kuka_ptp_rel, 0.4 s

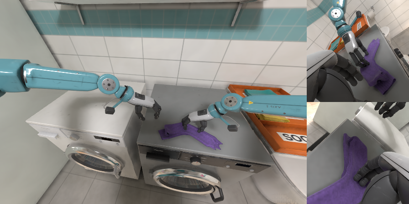R joints 113 39 -126 94 -46 34 124, 515 -141 20, 0 0 -100, 17 99 0, 51, tips 15 14 124, 21 80 125, 4 80 125. L joints 120 44 -119 111 121 -27 -29, 478 76 116, 4 -17 -98, -26 95 -17, 42, tips 15 -18 125, 21 -75 125, 4 -75 125. Torso joints 255. Base. Head 9 40. Camera 173 13 469, 76 11 -65, 15 -99 0

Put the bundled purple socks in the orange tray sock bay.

R: PTP_REL {A1 -1.02, A2 -0.18, A3 0.10, A4 -0.61, A5 0.00, A6 -0.36, A7 -0.65}
R: GRIP(50.2)
L: PTP_REL {A1 -0.07, A2 -0.04, A3 0.06, A4 -0.12, A5 0.07, A6 -0.06, A7 -0.09}
L: GRIP(42.0)
